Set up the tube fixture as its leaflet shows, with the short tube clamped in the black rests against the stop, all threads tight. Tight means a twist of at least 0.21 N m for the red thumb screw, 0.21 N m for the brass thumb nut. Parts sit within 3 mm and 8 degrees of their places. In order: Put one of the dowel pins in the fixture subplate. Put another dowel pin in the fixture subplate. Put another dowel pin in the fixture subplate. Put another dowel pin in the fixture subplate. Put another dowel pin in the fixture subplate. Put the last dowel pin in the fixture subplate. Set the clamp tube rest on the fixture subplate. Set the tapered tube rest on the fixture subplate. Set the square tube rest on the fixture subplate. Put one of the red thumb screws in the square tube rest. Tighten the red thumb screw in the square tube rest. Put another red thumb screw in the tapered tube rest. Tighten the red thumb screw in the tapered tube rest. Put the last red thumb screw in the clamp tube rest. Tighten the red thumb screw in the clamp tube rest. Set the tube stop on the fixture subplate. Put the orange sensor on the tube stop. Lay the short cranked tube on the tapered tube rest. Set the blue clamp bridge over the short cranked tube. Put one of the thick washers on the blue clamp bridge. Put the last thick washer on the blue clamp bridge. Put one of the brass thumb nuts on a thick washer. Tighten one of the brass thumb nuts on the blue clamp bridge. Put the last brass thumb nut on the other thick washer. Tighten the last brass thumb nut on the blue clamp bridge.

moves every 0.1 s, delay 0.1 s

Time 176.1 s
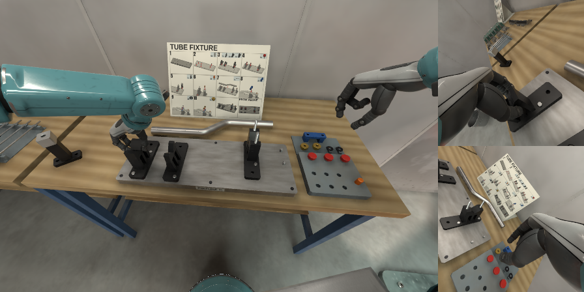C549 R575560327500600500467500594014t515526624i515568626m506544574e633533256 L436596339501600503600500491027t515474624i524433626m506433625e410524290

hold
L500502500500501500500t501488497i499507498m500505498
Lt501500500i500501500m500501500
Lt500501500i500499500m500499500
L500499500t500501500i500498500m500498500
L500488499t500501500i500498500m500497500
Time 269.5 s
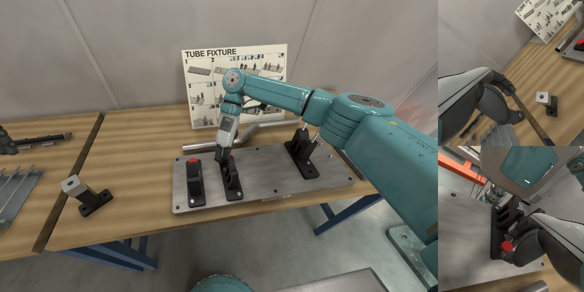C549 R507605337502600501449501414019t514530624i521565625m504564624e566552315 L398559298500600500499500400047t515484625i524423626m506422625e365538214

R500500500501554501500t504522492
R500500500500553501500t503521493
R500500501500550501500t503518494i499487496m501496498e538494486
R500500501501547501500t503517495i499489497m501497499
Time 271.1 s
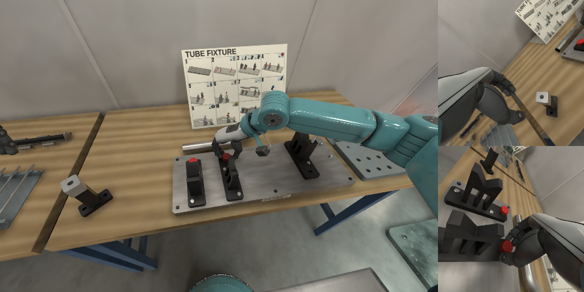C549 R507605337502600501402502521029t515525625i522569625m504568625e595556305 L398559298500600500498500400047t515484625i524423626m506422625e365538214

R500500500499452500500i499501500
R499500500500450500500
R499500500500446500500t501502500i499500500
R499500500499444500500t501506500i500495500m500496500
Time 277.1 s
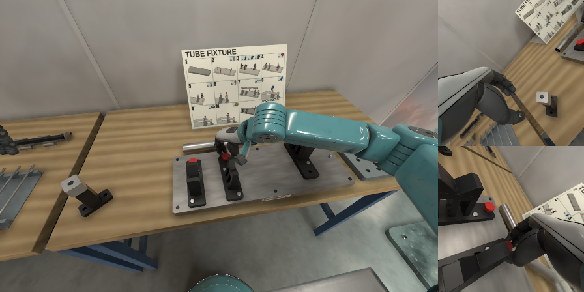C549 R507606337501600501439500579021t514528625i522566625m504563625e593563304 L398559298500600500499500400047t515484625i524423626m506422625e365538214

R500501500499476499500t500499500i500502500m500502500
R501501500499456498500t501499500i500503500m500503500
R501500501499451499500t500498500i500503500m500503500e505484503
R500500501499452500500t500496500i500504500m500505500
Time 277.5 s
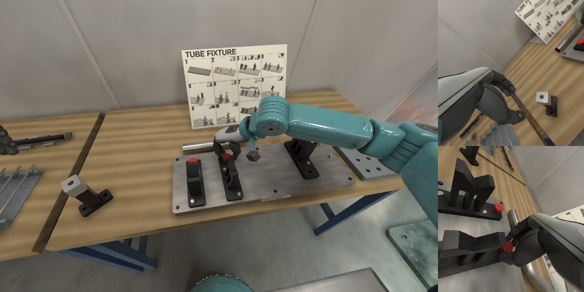C549 R507606337502600501412502547025t514527625i521568625m504566625e596561303 L398559298500600500498500400047t515484625i524423626m506422625e365538214

R500500501499452501500t501496500i500502500
R500500500499452500500
R499499500499450500500
R499500500499446500500
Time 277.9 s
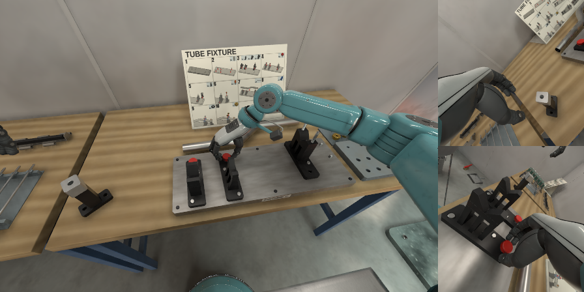C549 R507606337502600501402502478033t515523625i521571625m504570625e591558307 L398559298500600500499500400047t515484625i524423626m506422625e365538214

R499500500500444500500t500507500i500495500m500496500
R500500500500444499500e446490515
R500500500500444498500t500507500i500495500m500496500
R500500500500444499500t500501499i500498500e444484507
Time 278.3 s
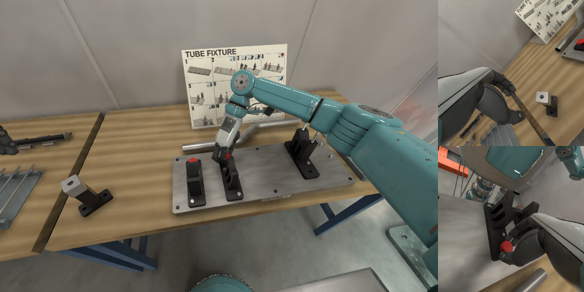C549 R507606337500600501450501414025t515527625i522567625m504567625e571557314 L398559298500600500499500400047t515484625i524423626m506422625e365538214

R500500500500458499500t501513496i499492498m500497499e459483504
R500499500500483498500t502525491i499485495m500494497
R501500500501510498500t503531488i499481493m500492497
R501500500501535499500t502529489m500494498
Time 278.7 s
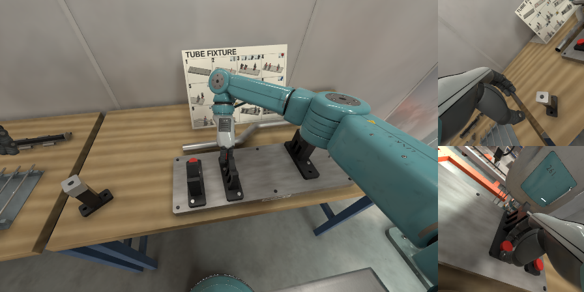C549 R507606337501600500492500400020t516530624i521566625m504564624e555552316 L398560298500600500499500400047t515484625i524423626m506422625e365538214

R501500499501549500500i499481493m501494498
R500500499501553501500t503526490i499482494
R500500500501554501500t504525491i498484495m501495499
R500499500500554501500t505522493i498486496m500496499e551503486
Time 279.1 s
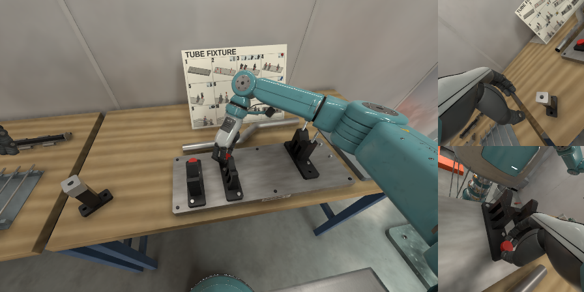C549 R507606337502600501429502430019t513530624i522565625m504564624e573556314 L398560298500600500498500400047t515484625i524423626m506422625e365538214

R500500500500553501500t504520493i498487496
R500500500500551501500t504518494i499488496m500497499
R500500500500549501500t503515495i499490497m500498499
R499500500500546501500t502515496e518501490
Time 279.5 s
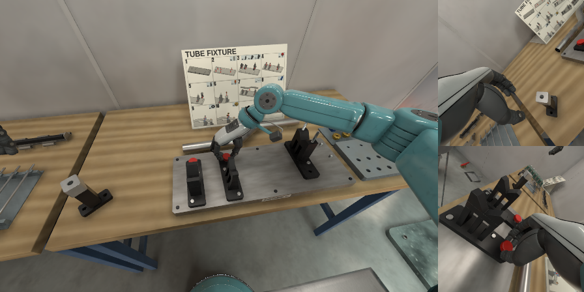C549 R507606337502600501400502499020t515530624i522566625m504564624e592555307 L398559298500600500498500400047t515484625i524423626m506422625e365538214

R499500500500545501500i499489496e508518490
R499500500500548500500t503518494i499487496m500497499e498528492
R500500501501550500500t503515495i499490497
R500499501501537501500t501506499i500496500m500499500
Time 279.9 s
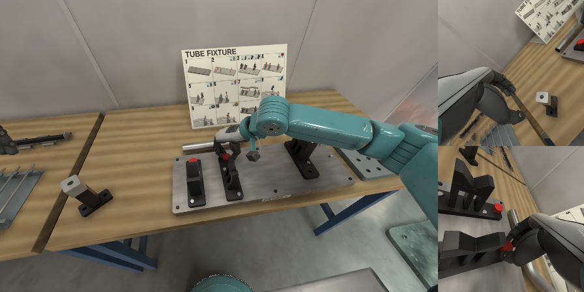C549 R507606337502600500423501563020t514530624i521566625m504564624e596561303 L398559298500600500498500400047t515484625i524423626m506422625e365538214

R500500501501519501500t500499500i500501500m500501500
R500500502500507500500t500499500i500501500
R500500501t500499500i500502500m500502500
R500500501500501499500t500498500i500502500m500503500
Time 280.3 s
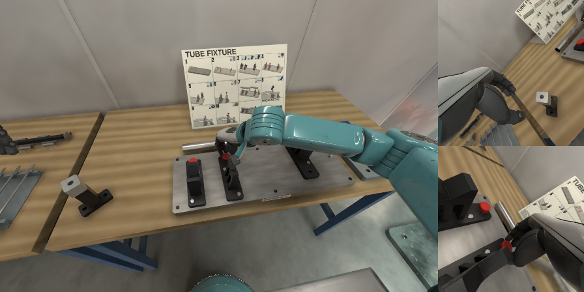C549 R507606337500600501442500582024t514527624i522567625m504565624e593565303 L398559298500600500499500400047t515484625i524423626m506422625e365538214

Rt500497500i500504500m500504500
Ri500502500m500502500
hold
R500500499500497500500t501498500m500501501
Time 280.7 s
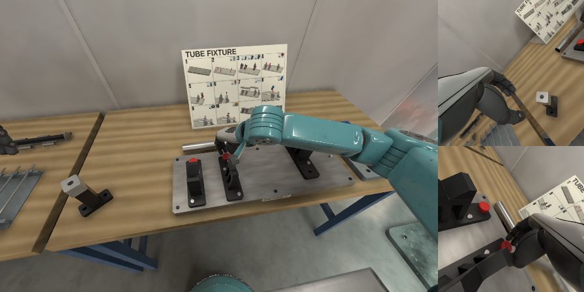C549 R507606337501600501443500582030t514524625i522570625m504568624e592565304 L398559298500600500498500400047t515484625i524423626m506422625e365538214

R500501499499480500500m500502501
R500501499499459499500i500501500e514484499
R501500501499451500500
R500499502499452501500
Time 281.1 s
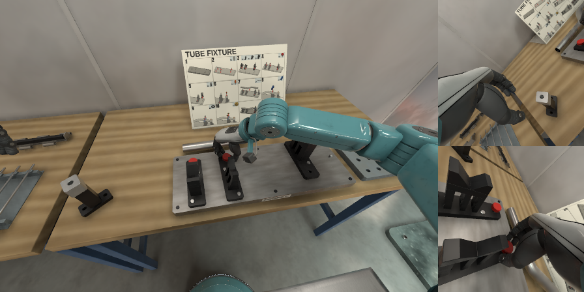C549 R507606337502600501415502553032t515523624i522571625m504570625e595562303 L398559298500600500499500400047t515484625i524423626m506422625e365538214

R499499501500453501500
R499499500500452500500
R500499501499451500500
R500500501499448500500
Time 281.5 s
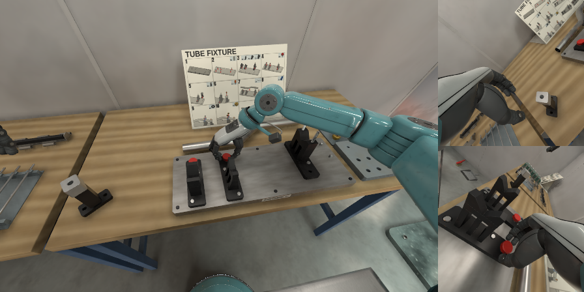C549 R507606337502600501401502485033t515523625i522571625m504570625e592559306 L398559298500600500499500400047t515484625i524423626m506422625e365538214

R500501500500445500500t500504500i499497500m500497500e454494517
R499500499500444499500t500506500i499495500m500495500
R499499499500444499500i500495500
R500500500500444499500t500505500i500495500m500496500
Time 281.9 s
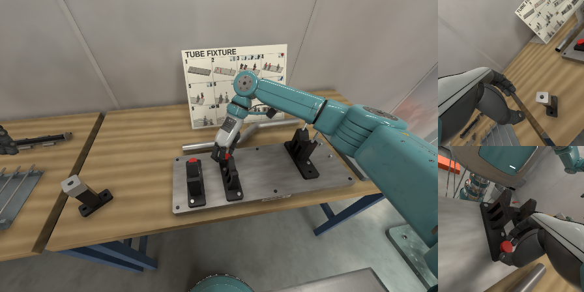C549 R507606337500600501451501413025t515527625i521567625m504566625e568557314 L398560298500600500499500400047t515484625i524423626m506422625e365538214

R500500500500449498500t501508498i500495499m501498499e451482505
R500500500500472498500t502521493i499487496m501495498
R501500500501499499500t503531487i499481492m501492496
R501500500501526499500t501526490i499483494m500494498e525502500
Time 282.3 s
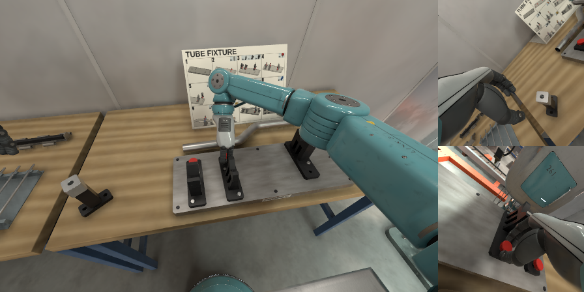C549 R507606337501600500493500400020t516529624i521566625m504563624e555552316 L398560298500600500499500400047t515484625i524423626m506422625e365538214

R501500500501545499500t502525491i500482494m500493498
R501500500501553500500i500483494
R501500500501554501500t504523492i499484495m500494498
R501500500500554501500t504520493i498486496
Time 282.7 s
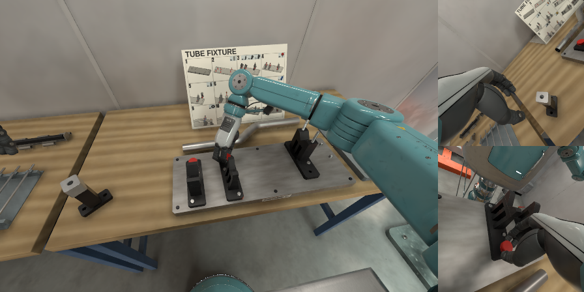C549 R507606337502600501435502424019t513530624i522565625m504563624e570555314 L398559298500600500499500400047t515484625i524423626m506422625e365538214

R500500500500554501500t504518495i498488497m500495499
R500500500501553501500t504516495i499489497m500496499
R500500500501550501500t503514496i499490497m500497499
R500500500501547501500t502513497i500491498m500498499
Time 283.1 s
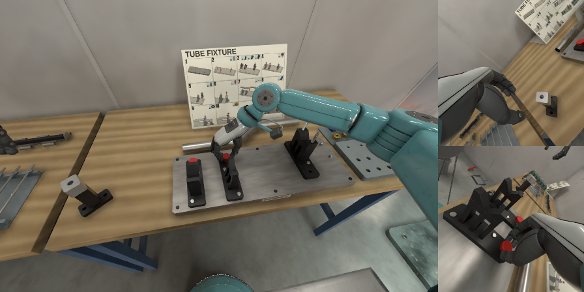C549 R507606337502600501400502492020t515529624i521566625m504563625e590556308 L398559298500600500498500400047t515484625i524423626m506422625e365538214

R500500499500545501500t502512497i500492498e513511489
R500500499500547501500e502526490
R500500500500551500500t503512497
R499500501501543501500t501506499i499496499m500499500
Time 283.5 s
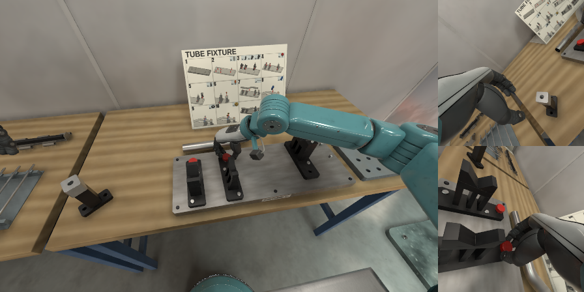C549 R507606337502600500419501558020t514529624i522566626m504563625e596561303 L398559298500600500498500400047t515484625i524423626m506422625e365538214

R499500501501525501500t500499500i500499500m500499500
R500500500500499500500i500501500m500501500
R500501500499471499500t501499500i500502500m500502500
R500501500499454499500t501499500i500503500m500503500
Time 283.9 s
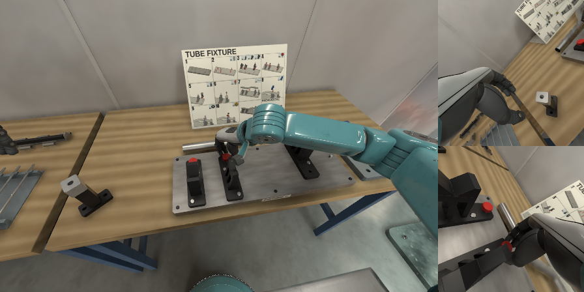C549 R507606337501600501432500573023t514527625i522567626m504564625e594565303 L398559298500600500499500400047t515484625i524423626m506422625e365538214

R500500500500451500500t500498500i500503500m500503500e504485503
R500499501499452500500t500495500i500504500m500505500
R500500501499451500500t500496500i500502500
R500500501499450500500t500498500
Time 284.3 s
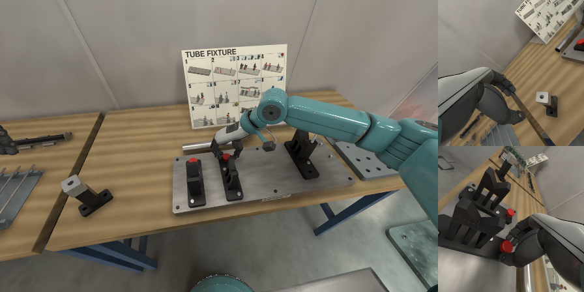C549 R507606337502600501401502510031t515524625i522571626m504569625e595559304 L398559298500600500498500400047t515484625i524423626m506422625e365538214

R500500500499447500500
R499499500499445500500t500504500i500497500m501499501
R499499500500444500500t501507500i500494500m501496501
R500500500500444499500i500494500m500495500e445488514
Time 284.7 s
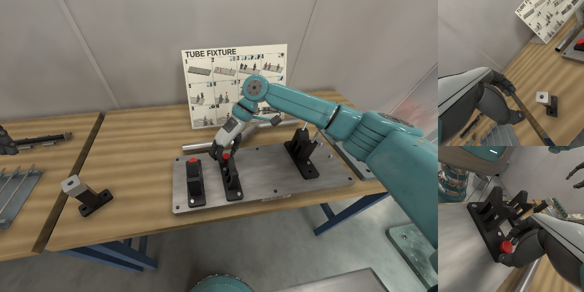C549 R507606337501600500423501437030t515524625i522569626m504570626e581560311 L398559298500600500499500400047t515484625i524423626m506422625e365538214

R500501500500444498500t500503499i500498499m500498499
R500500500500445498500t501512496i499492497m500497498e447481506
R500500500500464499500t501522492i499485495m500494497
R500499500501491499500t502531487i499480493m500491496
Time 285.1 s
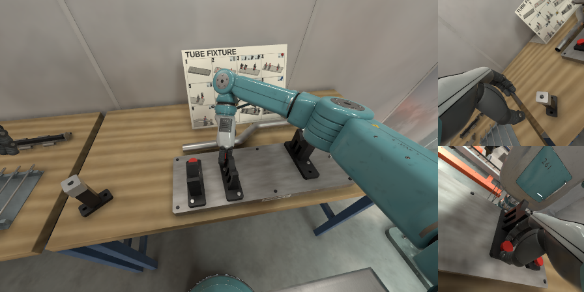C549 R507606337500600500491500400021t516529624i521566625m504565624e558554315 L398560298500600500499500400047t515484625i524423626m506422625e365538214

R500499499501519499500t502533486i499477492m500491497e518500500
R500499499501541499500
R500499500501551500500t504531487i498480492
R500499500501553500500t504527490i498484494m501494498
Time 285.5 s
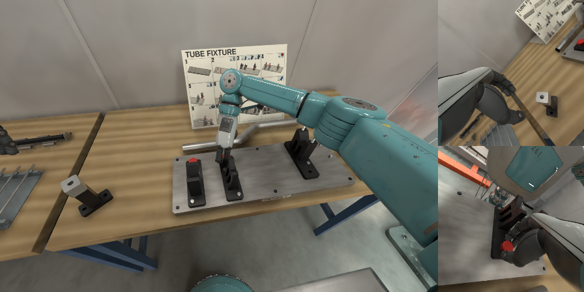C549 R507606337502600501447502415019t514530624i522564625m504564624e569555314 L398559298500600500498500400047t515484625i524423626m506422625e365538214

R500499500500554501500t504519494i498488496m501496499
R500500501500554501500t503516495i499490497m501497499
R500500501501552501500t503516495i498491497
R500500501501550501500i498490497
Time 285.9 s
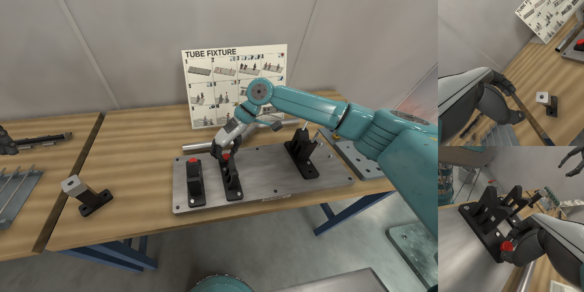C549 R507606337502600501403502478020t515530624i522565625m504564624e589558308 L398559298500600500498500400047t515484625i524423626m506422625e365538214

R500500501500548501500
R499500500500547501500t502518495i499488497e515506490
R499500500500548500500t502519494i499487496m500495498e504523490
R500500501500551500500t502520493
